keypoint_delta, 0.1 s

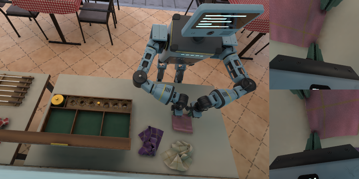R 369 1008 384, 7 100 -4, -6 -3 -100, 3. L 483 1004 375, -7 100 -3, 5 3 100, 4. Base. Camera 1022, 5 86 50, 100 -6 0

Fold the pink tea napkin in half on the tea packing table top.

R499502496499500498500500507 L500504498500500506500500497
